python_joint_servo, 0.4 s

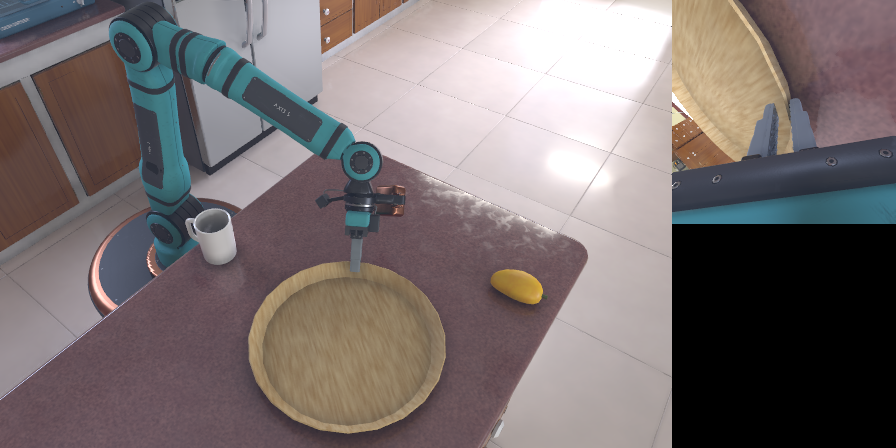R joints -12 3 110 -40 61 0, 721 11 34, 30 -51 -81, -41 70 -59, 15. Camera 1150 -595 901, -44 55 -71, 79 61 -2
arm.servo_j([-0.207, 0.061, 1.914, -0.701, 1.057, 0.002])
arm.gripper.move(0.015)

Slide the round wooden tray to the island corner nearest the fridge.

arm.servo_j([-0.223, 0.053, 1.922, -0.714, 1.065, 0.021])
arm.gripper.move(0.000)
